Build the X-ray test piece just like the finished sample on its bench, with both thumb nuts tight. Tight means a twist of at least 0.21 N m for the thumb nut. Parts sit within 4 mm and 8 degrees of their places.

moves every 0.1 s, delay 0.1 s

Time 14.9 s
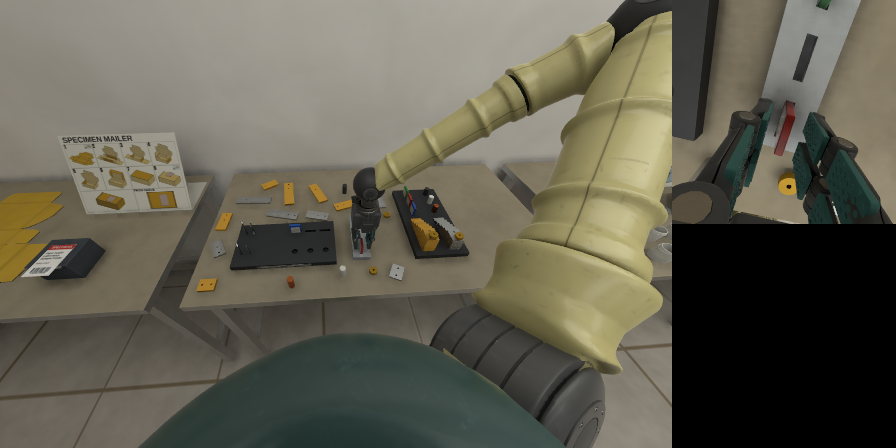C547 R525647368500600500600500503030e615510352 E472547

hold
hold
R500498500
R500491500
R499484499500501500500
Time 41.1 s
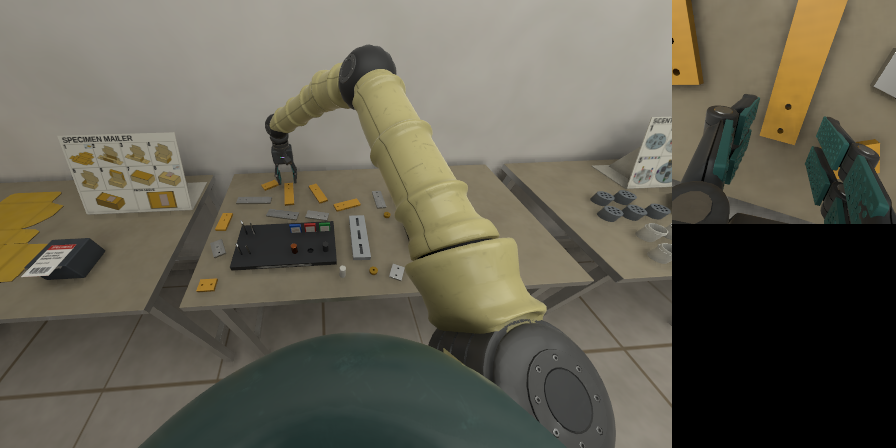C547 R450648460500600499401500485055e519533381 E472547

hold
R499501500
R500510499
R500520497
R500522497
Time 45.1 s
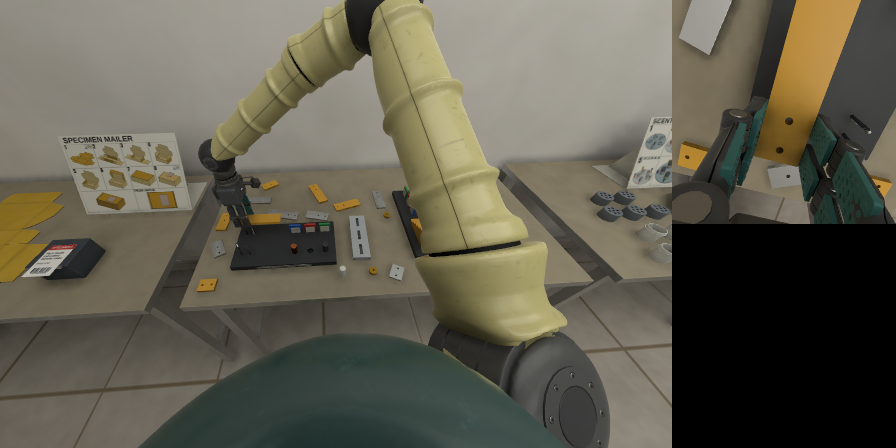C547 R425635385500600500505500400040e521507368 E472547

hold
hold
R500506500
R500515500
R499524500
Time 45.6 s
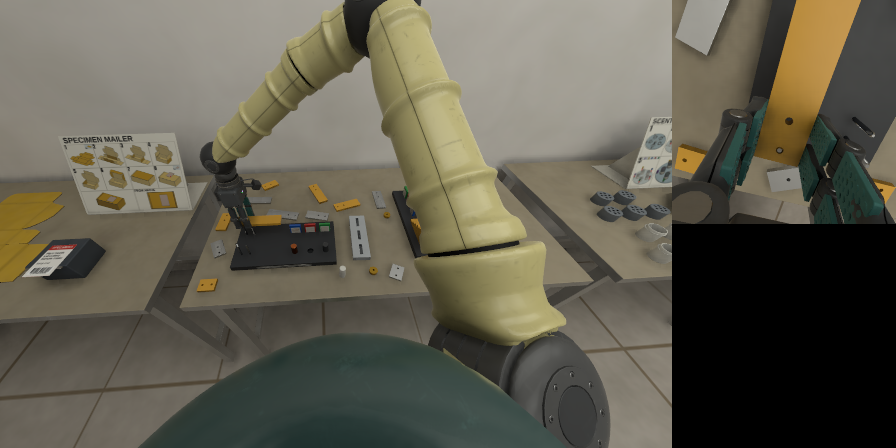C547 R425638385500600500505500400040e521507369 E472547

R500528499e489515505
R500527499e491515505
R500523499e493513505
R500515500
R500509500500500500515
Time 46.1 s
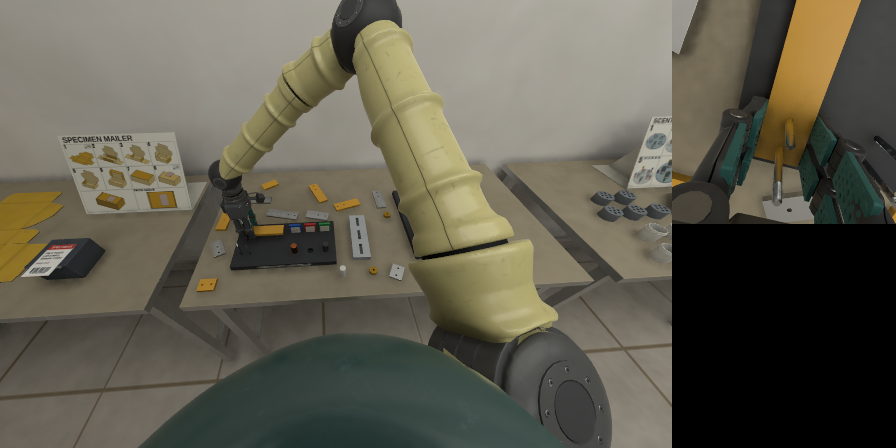C547 R425651385500600500505500400040e516514371 E472547

R500504500500500500511
hold
hold
R501498499
R501489500
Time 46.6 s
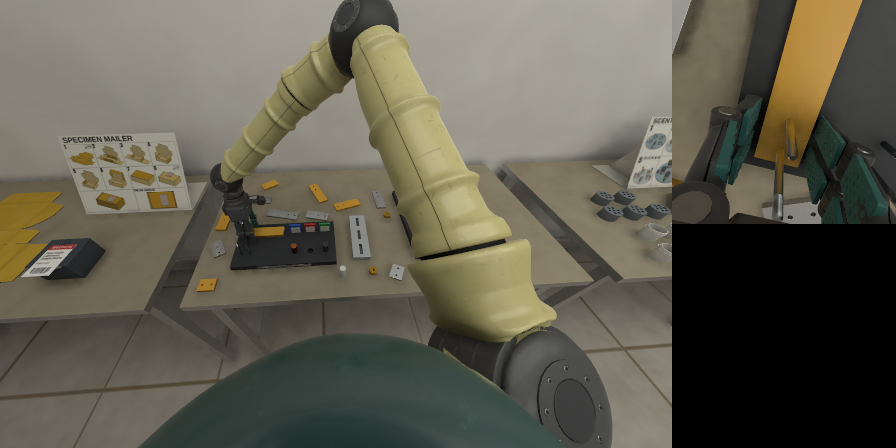C547 R425652385500600500505500400051e515516372 E472547

R501477501500500500507
R501461501500502500500
R502451503500506500500e518474490
R509451512500513499500e522476491
R517460523500518499500
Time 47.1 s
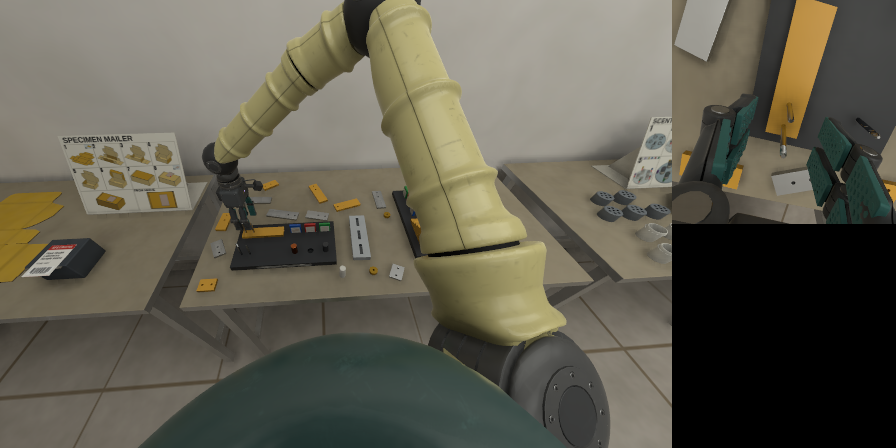C547 R427635387499600500499500400058e521507369 E472547

R523481532500520500500
R527500537500520500500
R531514544499522500500e516510510
R534519550500523500500e517514512
R538520552500524500500e516515512
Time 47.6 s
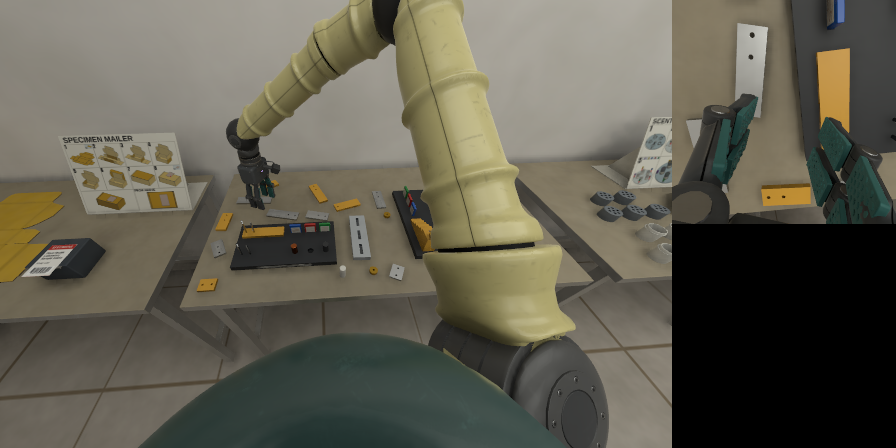C547 R441631406500600500461499408058e532503368 E472547

R539518552500525499500e515514510
R539517551501525499500e515515510
R540518550501524500500
R540519552501522500500
R539519551501520500500
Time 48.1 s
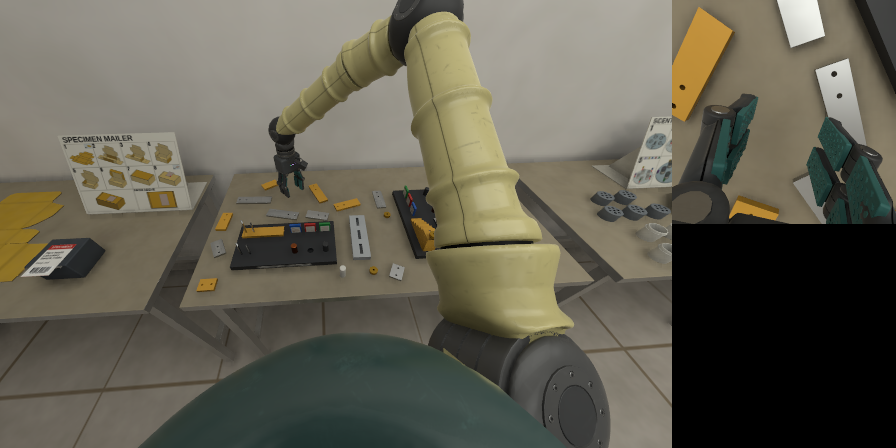C547 R463640434499600499424499435058e540512375 E472547

R535517549501517499500e510524513
R530514544501513499500e508524512
R522510532501509500500
R514507519501505500500
R505502508
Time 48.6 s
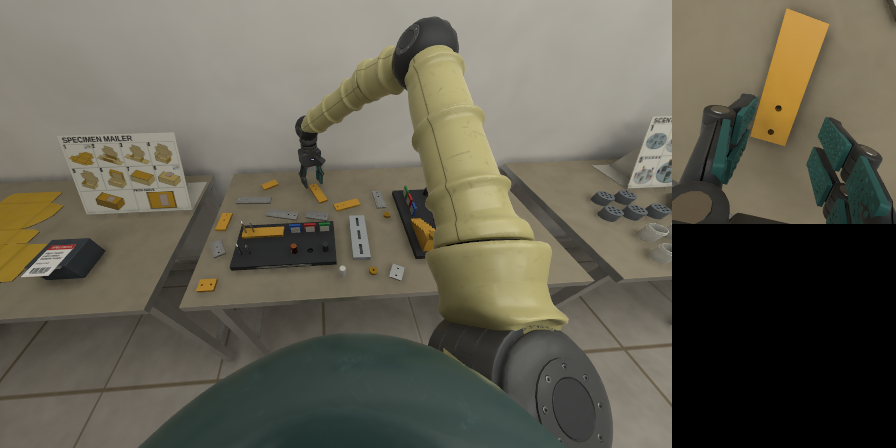C547 R479648455500600500410500456058e545524380 E472547

hold
R499499500
R500500500500500500500
hold
R500501499
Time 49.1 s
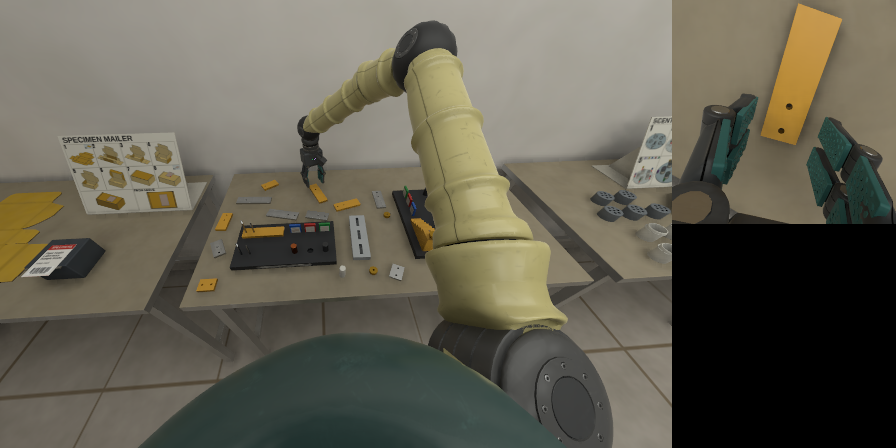C547 R480649457500600500410500457058e545525381 E472547

R500510498
R500519497500501500500
R501522498
R501517499500500500470
R500509499
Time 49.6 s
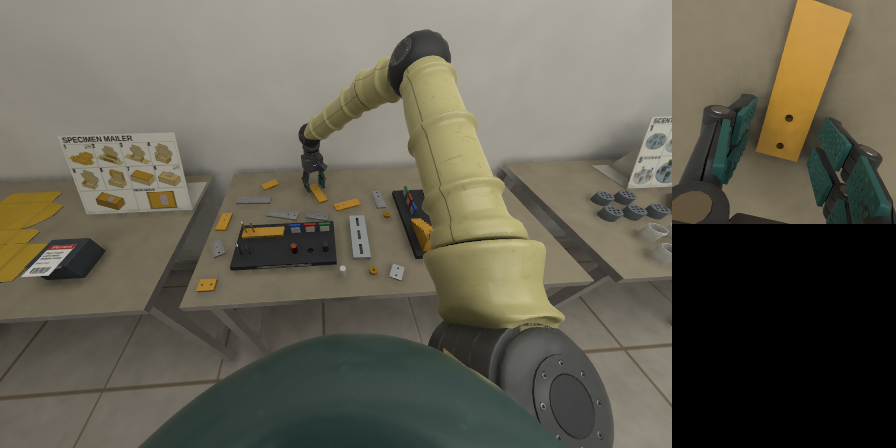C547 R480657456500600500410500457058e544529382 E472547

hold
hold
R499499500
R498493498500498500500
R495485493500496500500
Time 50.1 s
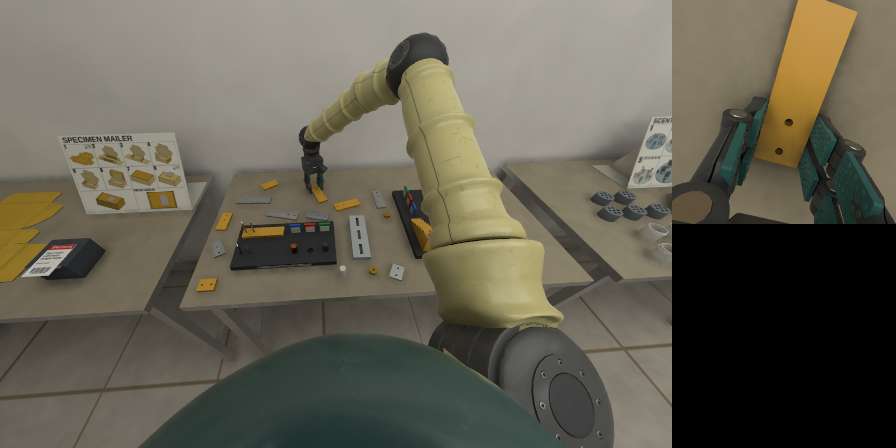C547 R480658456500600500410500457040e544529382 E472547

R487481481500493500500e502484494
R479482470500490500500e498481492
R471483461500486500500e493479491
R465483455500482500500e491479490
R463481452500478500500e490480490
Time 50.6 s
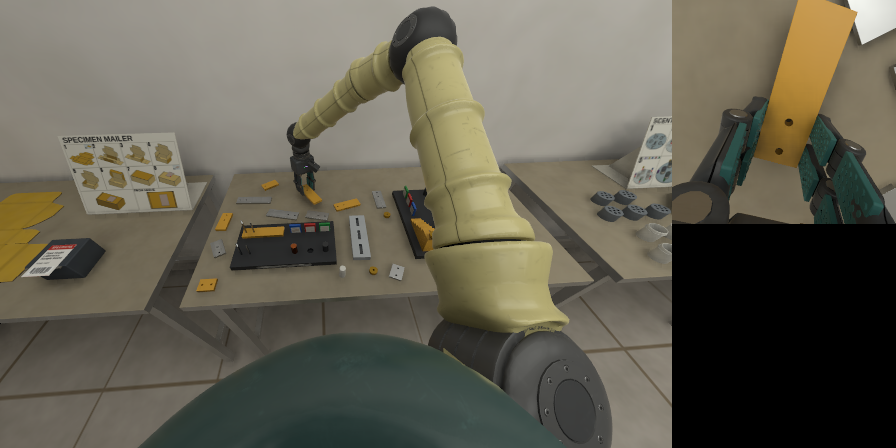C547 R470649442500600501420500440040e543521379 E472547

R464480451499476499500e490482490
R465479451499474500500
R466481451499474500500
R465481451499474500500
R463482452499474500500e487490492
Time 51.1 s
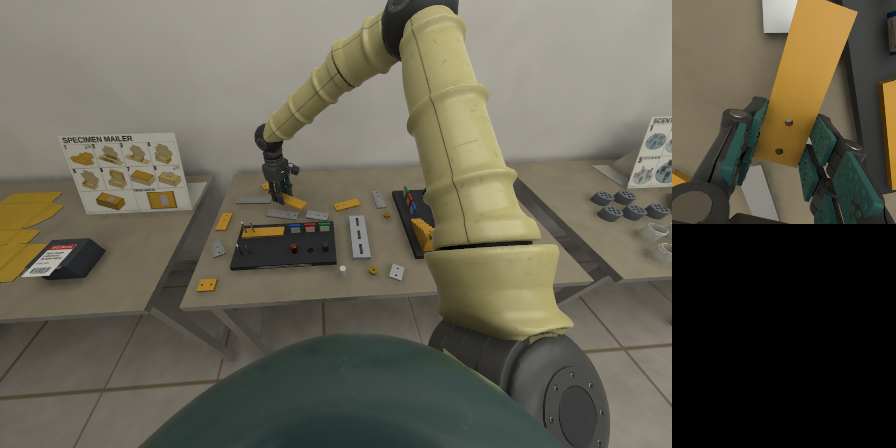C547 R450639417500600501455500411040e537510373 E472547

R463483452499476500500e486492493
R466484453499478500500e484492493
R469485458500481500500e484492492
R472489463500485500500e484495493
R478496471499489500500
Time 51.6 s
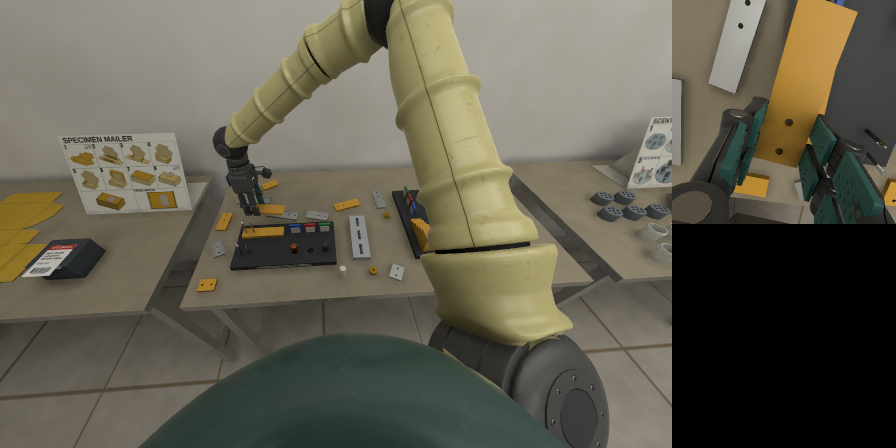C547 R432630393500600501494501400040e528504369 E472547

R483503477499491500500
R490508488
R496509495500498501500
hold
hold
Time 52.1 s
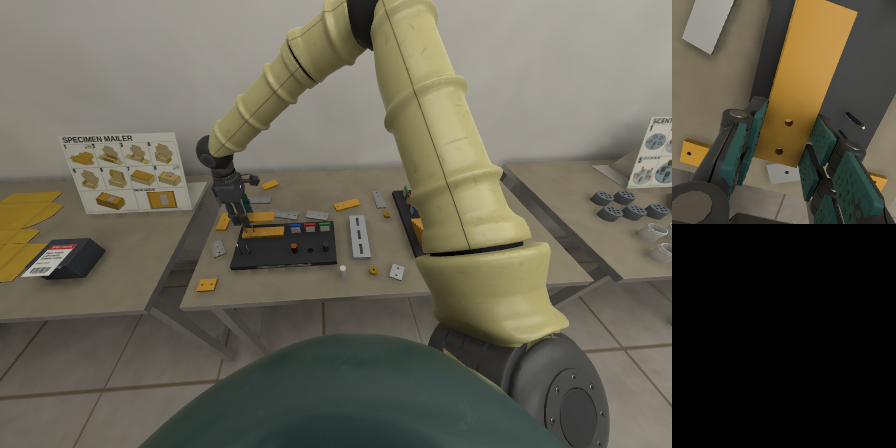C547 R426632385500600500505500400040e522504367 E472547

hold
R499500500
hold
R500502501
R501503502
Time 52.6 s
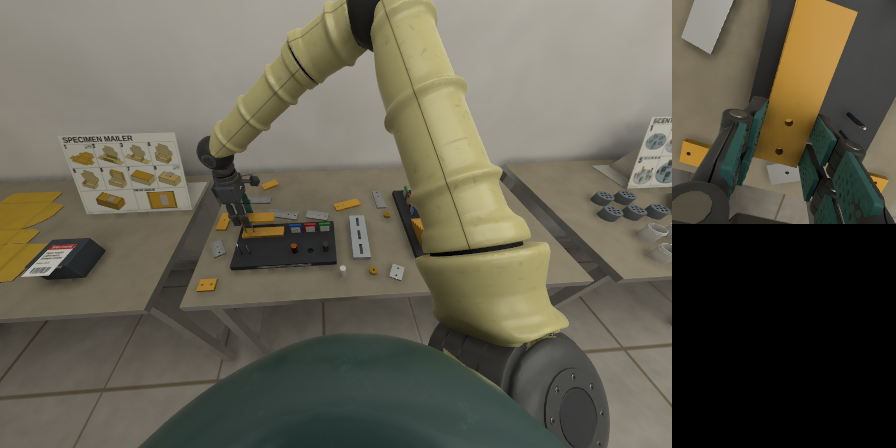C547 R425633385500600500505500400040e522505367 E472547

R500506502
R500507501
R500505500
hold
hold
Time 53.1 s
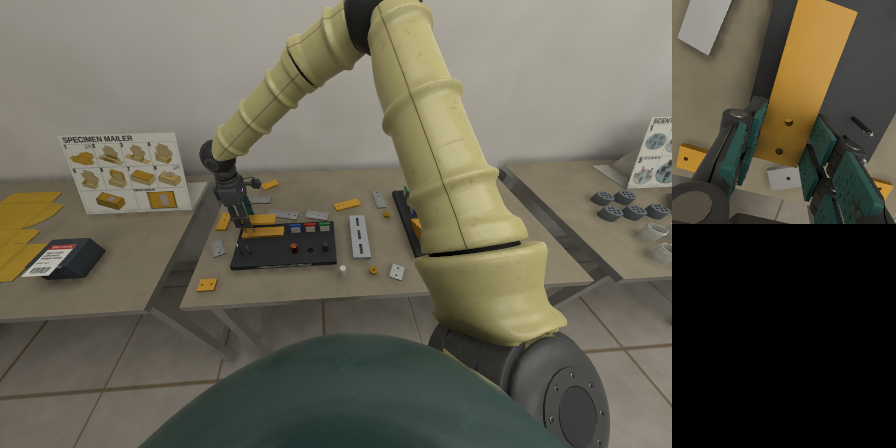C547 R426635386500600500505500400040e521506368 E472547

R499509500
R498519501
R499528501e490516507
R499530501e491518508
R499524501
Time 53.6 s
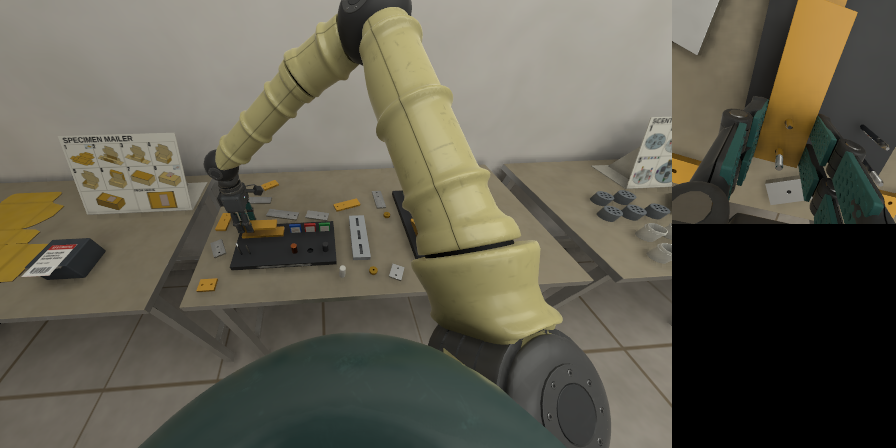C547 R425646386500600500505500400040e517512371 E472547

R499515501500500500515
R499506500501500500511
hold
hold
R501498500
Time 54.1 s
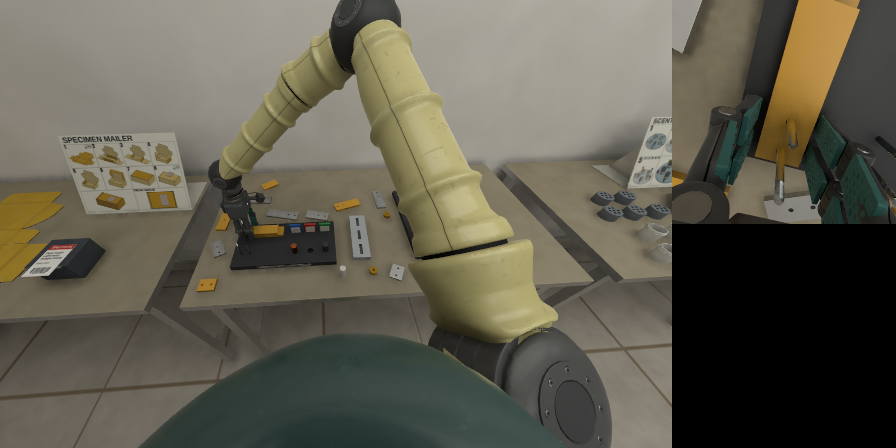C547 R425650386500600500505500400051e516514371 E472547

R501489500
R501477500500499500507
R507464503500498500500
R518460507500497499500e532481497
R535471517500495500500e545488503
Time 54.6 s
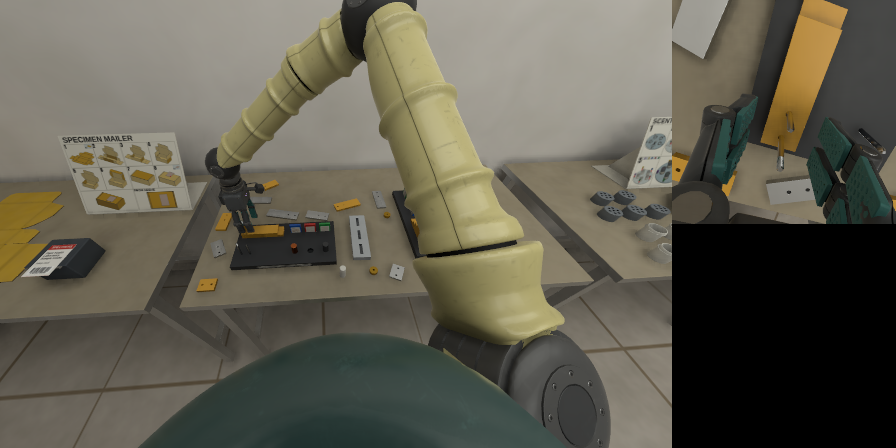C547 R428639387500600501507501400058e520509370 E472547

R551488526499494500500e553496507
R560502530499494500500e555504509
R561510531500495499500e553509509
R560514529500494499500e550511508
R559515528500494499500e549512506
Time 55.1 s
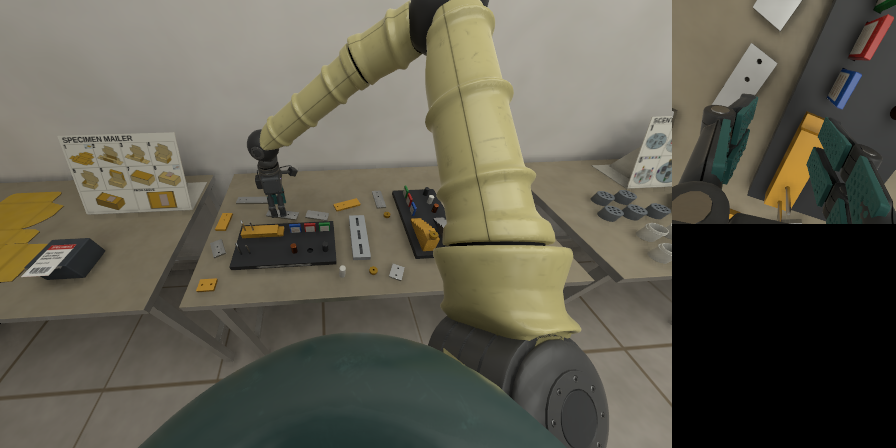C547 R459637402500600500519500402058e552509373 E472547

R559515529500494500500e549514504
R559515530500494500500e548516503
R559514530500494499500e547516501
R560514529500494499500e545517499
R557514527501495499500e543516497
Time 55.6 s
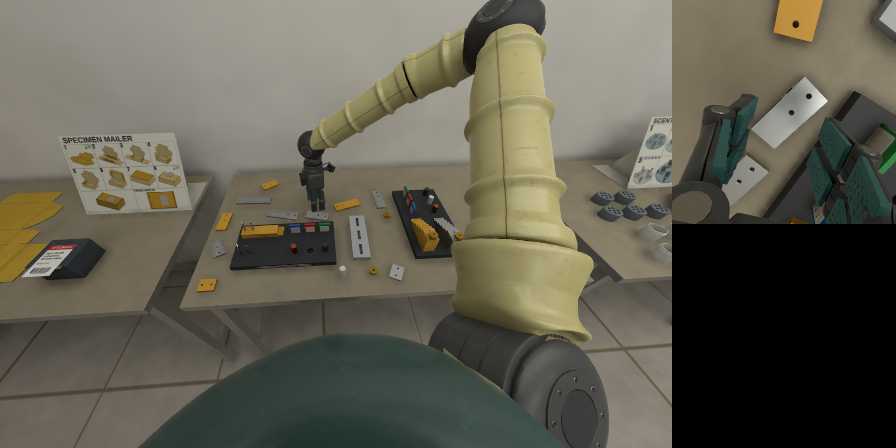C547 R492645417500600499530500405058e579517373 E472547

R551513524501497500500e538515496
R538509518500498499500e526510496
R523504512500499499500e515506497
R509501505
hold
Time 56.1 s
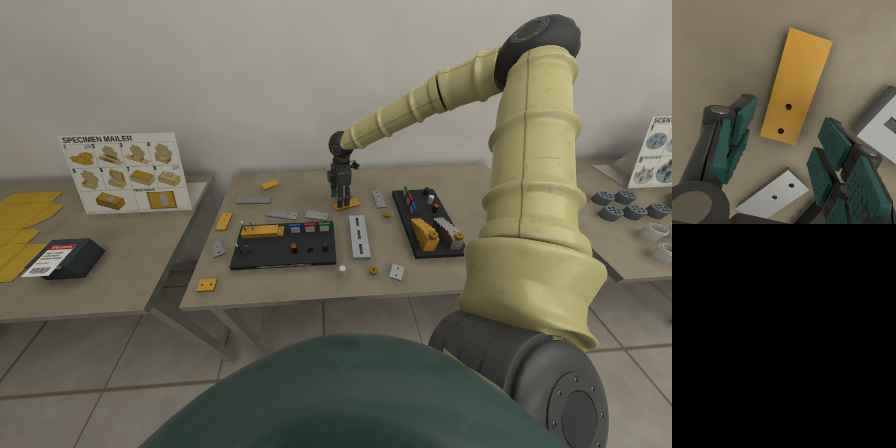C547 R509649426500600500533500406058e592522372 E472547

hold
R500509499
R500519499500499500500
R500521500
R499515501501500500470
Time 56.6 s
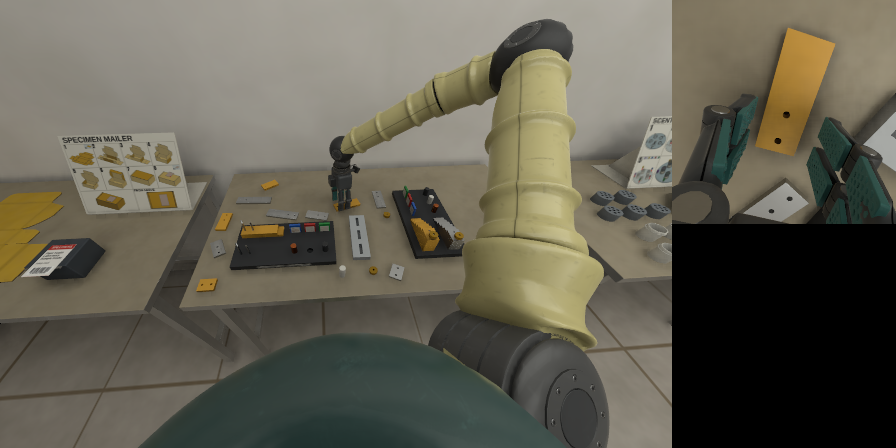C547 R510655425500600500534500406058e590525373 E472547

R500508500
hold
hold
R499498499
R495491498
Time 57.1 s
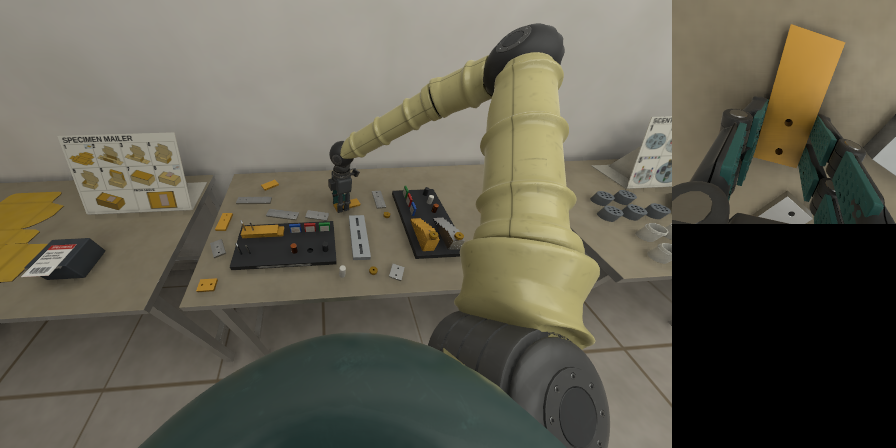C547 R510657426500600500534500406040e589525374 E472547

R488482494500501500500e499494498
R470478485500503500500
R452479477500504500500
R442481472500505499500e456480502
R440481470499505500500e456483502
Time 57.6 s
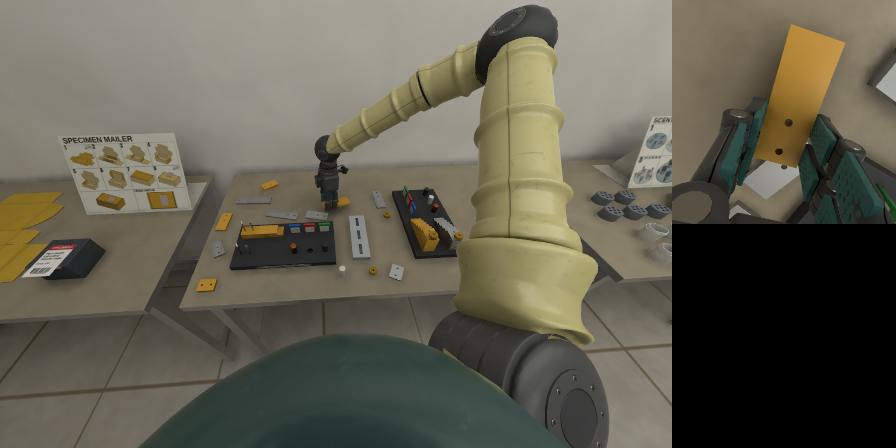C547 R494649419500600501530501404040e582520374 E472547

R442481469499506500500e456483500
R442481470500507501500e454483498
R441482470500507501500e453485496
R439481470500506500500e452486494
R441482471500506500500e452488493
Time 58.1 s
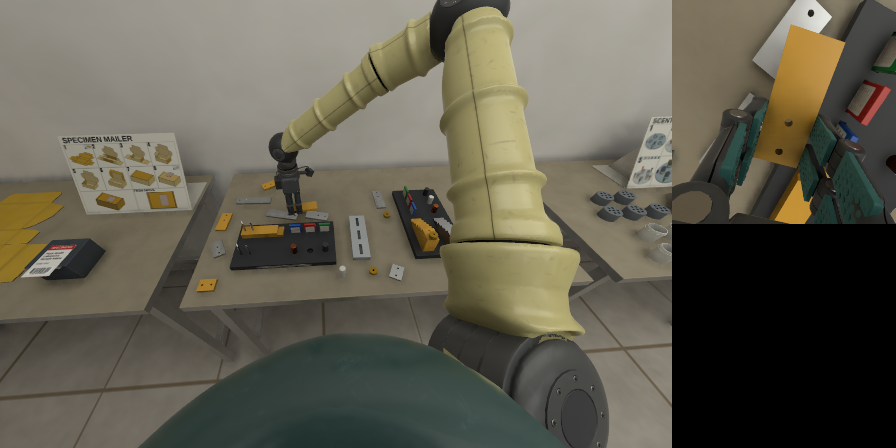C547 R463639403500600500518500402040e557510373 E472547

R443483471500506500500e453488491
R443482472500506501500e454490490
R444483474500505501500e456493490
R454491477500504501500
R466499482500503500500
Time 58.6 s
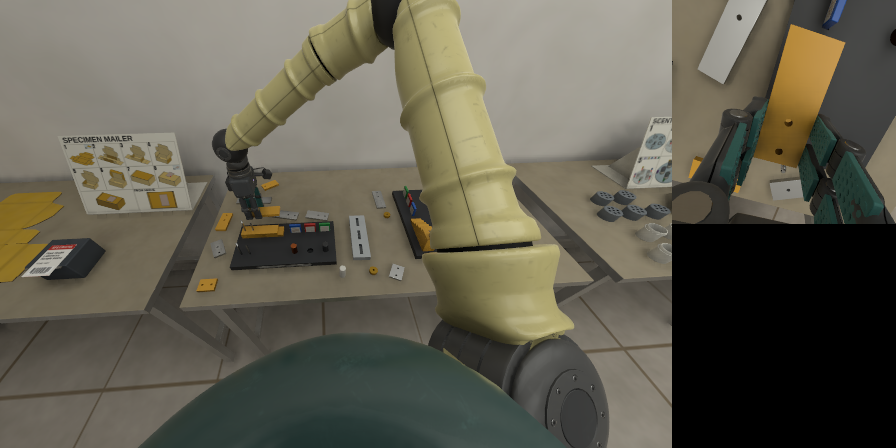C547 R430630388501600501507501400040e527504368 E472547

R482506490
R494509497
R500507500
R501503500500500501500
hold
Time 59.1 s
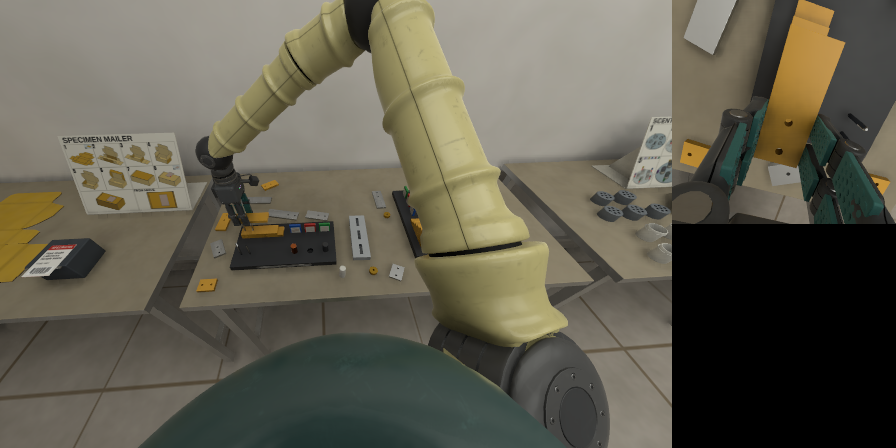C547 R425633385500600500505500400040e521505367 E472547

hold
hold
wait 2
R501499500
hold
hold
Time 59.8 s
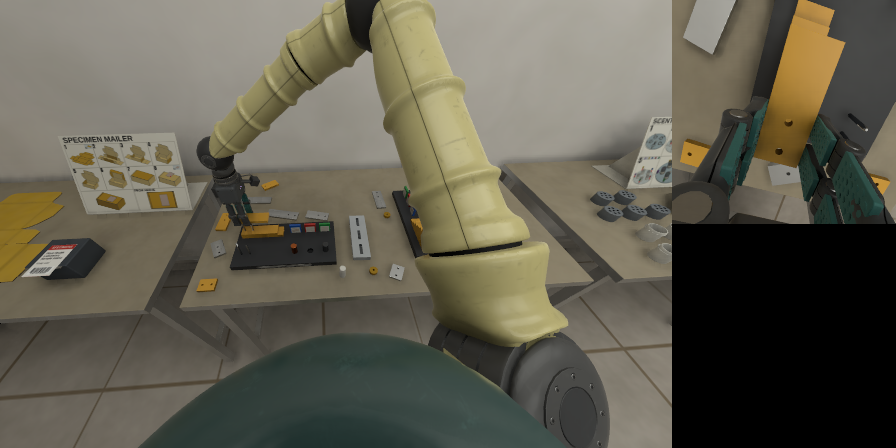C547 R425633385500600500505500400040e521505368 E472547

R500500500
hold
R500501500
R501502500
R501504501
R501507501
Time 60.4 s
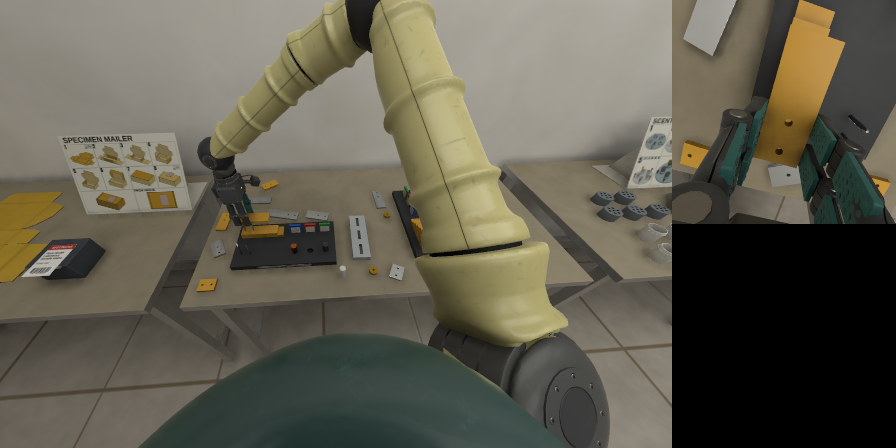C547 R426634386500600500505500400040e521506368 E472547

R500507500
hold
hold
hold
R500507500e499506503
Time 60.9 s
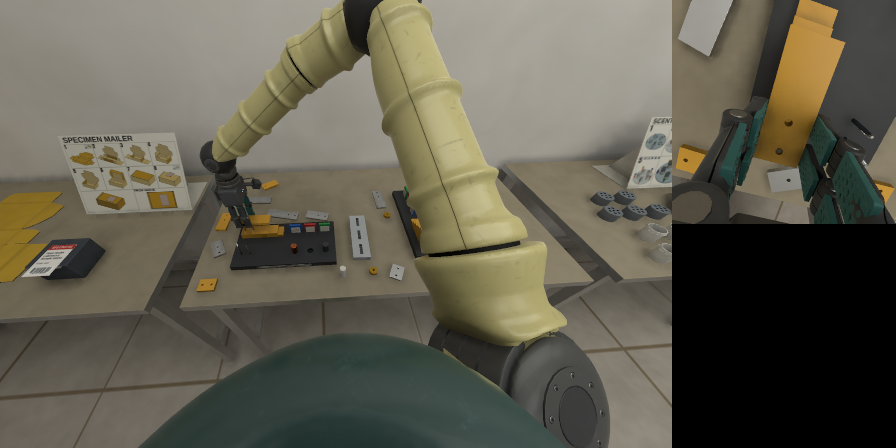C547 R426636386500600500506500400040e521506368 E472547

R500515500
R500523500
R501524500
R501519500
R501512500500500500514
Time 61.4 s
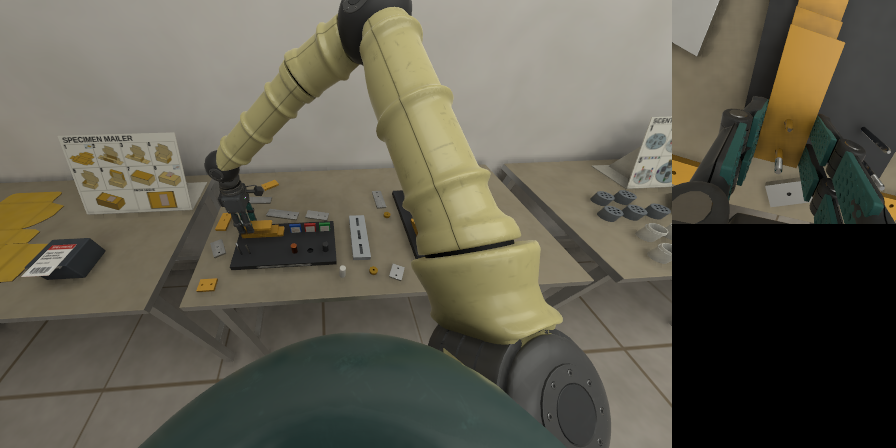C547 R426644386500600500505500400040e518511370 E472547

R501506499500500500511
R500502499
hold
R500498500
R500490500
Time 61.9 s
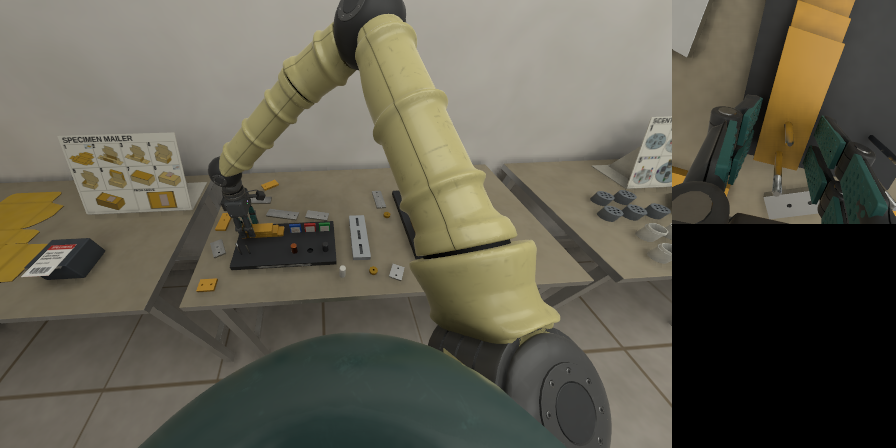C547 R426647386500600500505500400051e517512371 E472547

R500480500500501500507e508492498
R498472500500506500500e508487495
R495469502500513499500e503483491
R487471508500524499500
R479478514500532500500
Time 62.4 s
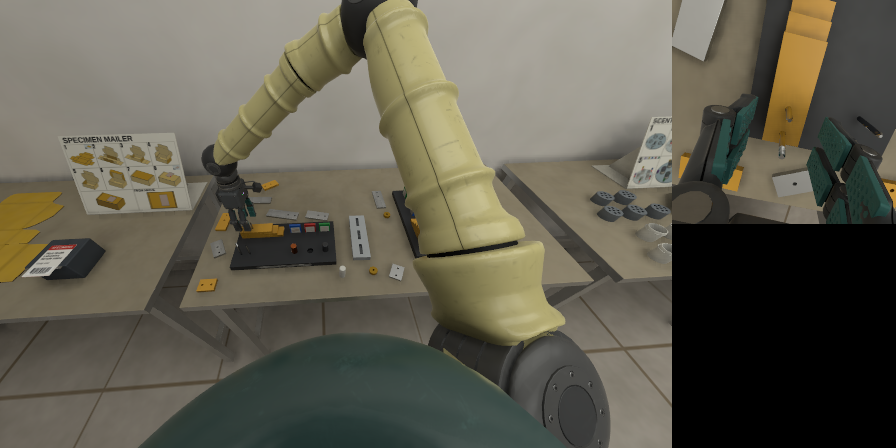C547 R425637386500600500496500400058e519507368 E472547

R475489518500533500500
R473499519500531500500e472506493
R470505522500533500500e467512494
R466505525500536500500e462515493
R466504524501535500500e463515492
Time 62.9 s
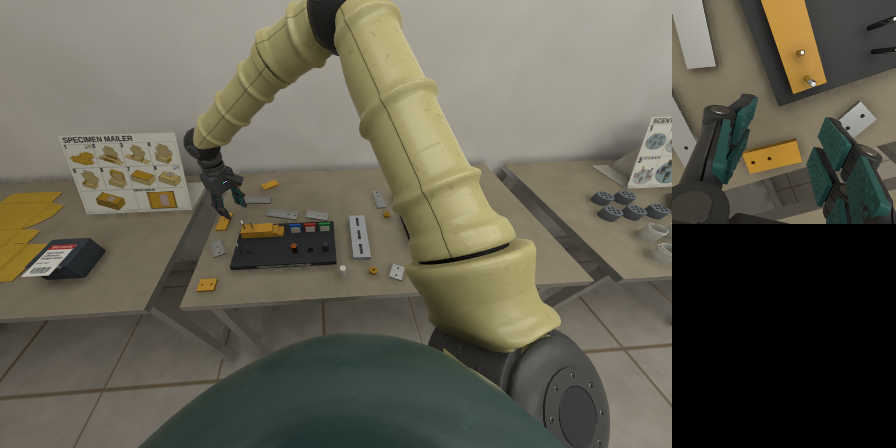C547 R412632396500600500440500420058e505506363 E472547

R469506521501532500500
R473510519501532501500
R476516518501534501500
R481525514501532500500
R487532509501527500500
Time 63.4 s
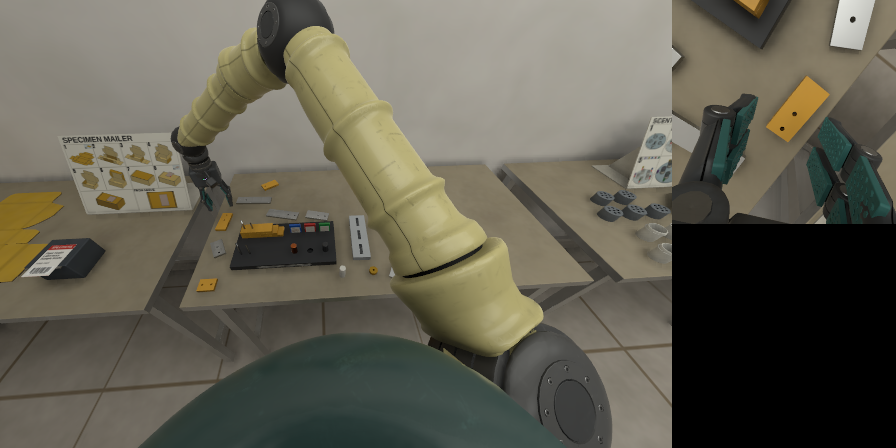C547 R396636408500600500404500472058e487516359 E472547

R493529505501518500500e486520501
R498520503501510501500e494513503
R500510500
R500503499
R500500499500500500500
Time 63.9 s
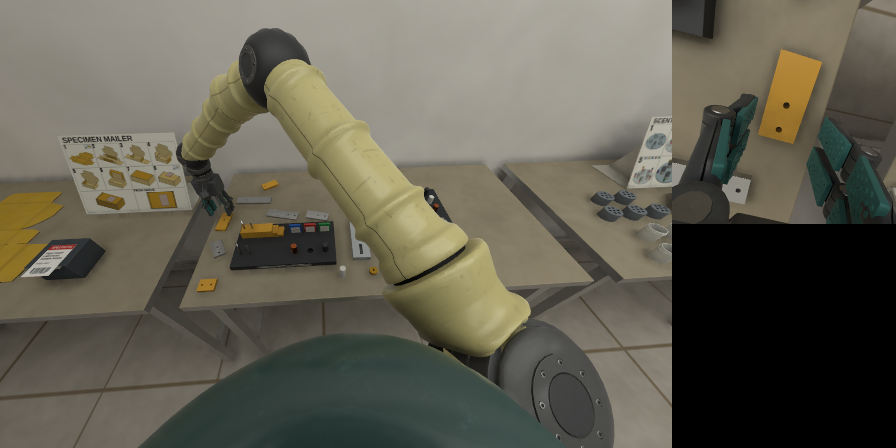C547 R392649410500600500400500502058e479525359 E472547

hold
R501501500
R502509499
R503518498
R502522499
